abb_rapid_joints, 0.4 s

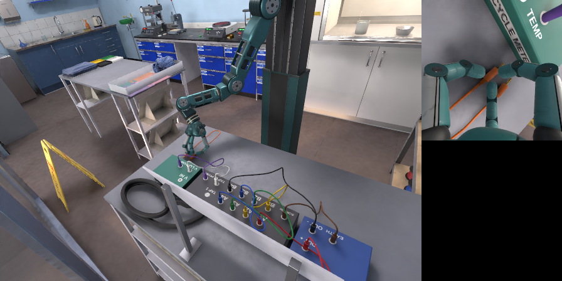R joints 20 23 66 41 -105 24, 550 -39 846, 48 24 -85, 60 -79 12, 24, tips 0 -20 136, 17 10 136, -18 10 136. Torso joints 752. Base. Camera 939 643 1503, -47 -64 -60, -74 66 -12
MoveAbsJ [20.4,23.4,66.0,41.3,-104.6,24.2], vmax, fine, tool0;
g_MoveTo 23.9;
Set_thumb [0.0,-20.2,136.3];
Set_index [17.5,10.1,136.3];
Set_middle [-17.6,10.1,136.4];
Set_torso [752.5];
Set_base [0.0,0.0,0.0];

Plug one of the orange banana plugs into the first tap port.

MoveAbsJ [19.5,24.2,63.3,39.4,-102.2,22.9], vmax, fine, tool0;
g_MoveTo 23.6;
Set_thumb [0.0,-20.5,136.8];
Set_index [17.7,10.4,136.5];
Set_middle [-17.6,10.3,136.5];
